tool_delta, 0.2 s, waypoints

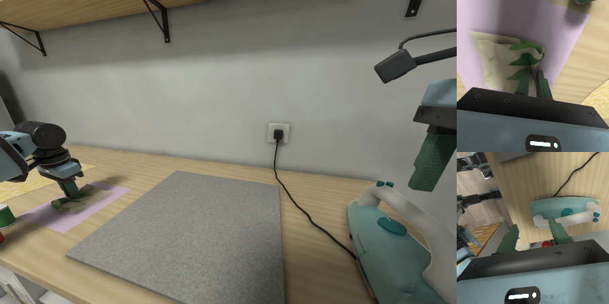R 243 104 138, 0 100 0, 28 0 96, 61. L -514 302 424, -7 99 13, -95 -11 29, 14. Camera 320, 0 34 94, 100 0 0

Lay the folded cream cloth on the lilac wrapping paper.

R499500500500500499500 L497506492500500499510
